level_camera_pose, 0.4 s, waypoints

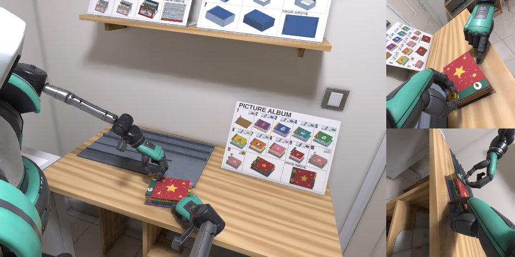R 35 680 660, 16 90 41, -66 -22 72, 0, tips 33 78 94, 29 110 121, 6 40 64, -10 37 59, -22 37 54. L -97 614 808, 3 100 2, -100 3 3, 15, tips 15 -33 123, 24 -64 125, 6 -62 124, -10 -42 57, -22 -42 51. Base. Camera 679, 3 45 89, 100 -8 0
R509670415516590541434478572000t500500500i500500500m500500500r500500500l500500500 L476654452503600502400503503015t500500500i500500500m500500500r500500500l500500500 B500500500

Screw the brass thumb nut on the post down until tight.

Ri500499501 L476654453502600500414502550001t502482494i498511497m500508497r500499499
